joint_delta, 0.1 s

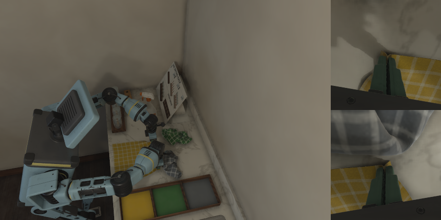R joints 121 13 -106 65 -79 80 49, 610 -89 25, 1 0 -100, 0 -100 0, 2. L joints 129 14 -120 67 -67 71 46, 612 119 24, 2 0 -100, 0 -100 0, 2. Torso joints 424. Base. Camera 458 -922 1396, 16 68 -71, 98 -22 1

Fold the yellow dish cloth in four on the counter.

R517513503535496501522499 L520510502529497501516498 B500500500
